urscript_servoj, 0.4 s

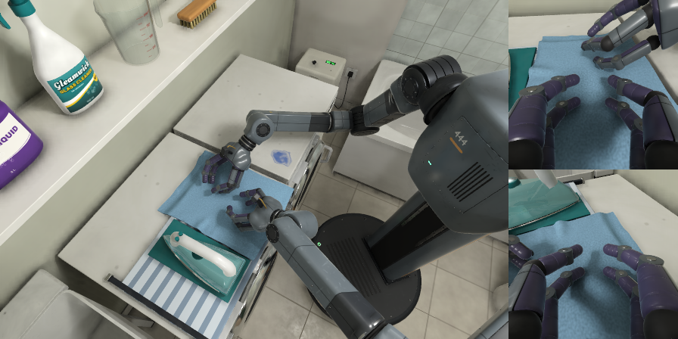R joints -8 25 16 104 -124 56 -127, 667 -322 37, 74 31 -60, 39 -92 1, 33, tips 22 -26 175, 22 26 175, -22 27 175, -22 -25 175. L joints 72 25 -96 96 -139 29 -51, 600 -215 34, 46 -67 -58, -82 -57 0, 45, tips 22 32 176, 22 -32 176, -22 -32 176, -22 32 176. Torso joints 680. Camera 683 194 909, -17 -52 -84, -96 29 1
servoj([-0.1430, 0.4351, 0.2748, 1.8186, -2.1670, 0.9786, -2.2183]) # right
rq_move(200) # right
set_thumb([0.022, -0.026, 0.175]) # right
set_index([0.022, 0.026, 0.175]) # right
set_middle([-0.022, 0.027, 0.175]) # right
set_ring([-0.022, -0.025, 0.175]) # right
servoj([1.2627, 0.4436, -1.6841, 1.6679, -2.4228, 0.4981, -0.8961]) # left
rq_move(179) # left
set_thumb([0.022, 0.032, 0.176]) # left
set_index([0.022, -0.032, 0.176]) # left
set_middle([-0.022, -0.032, 0.176]) # left
set_ring([-0.022, 0.032, 0.176]) # left
set_torso([0.680])

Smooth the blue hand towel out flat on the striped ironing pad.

servoj([-0.1516, 0.4720, 0.3408, 1.7447, -2.0578, 0.9902, -2.3229]) # right
rq_move(208) # right
set_thumb([0.022, -0.025, 0.177]) # right
set_index([0.022, 0.024, 0.176]) # right
set_middle([-0.022, 0.025, 0.176]) # right
set_ring([-0.022, -0.026, 0.176]) # right
servoj([1.2594, 0.4398, -1.6875, 1.6601, -2.4231, 0.4954, -0.8974]) # left
set_thumb([0.022, 0.032, 0.175]) # left
set_middle([-0.022, -0.035, 0.178]) # left
set_ring([-0.022, 0.036, 0.178]) # left
